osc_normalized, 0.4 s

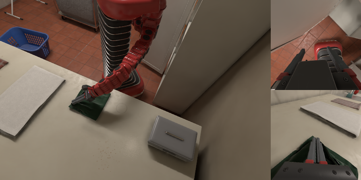R -556 -562 936, -84 11 -53, 13 99 0, 2. L 406 169 697, 0 0 -100, 0 -100 0, 80. Camera -451 -1032 1750, 29 45 -84, 92 -38 12

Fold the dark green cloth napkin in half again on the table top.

[-0.007, 0.006, -0.030, 0.005, 0.002, -0.009, 0.93, -0.001, 0.001, 0.000, 0.000, 0.000, 0.000, -1.00]
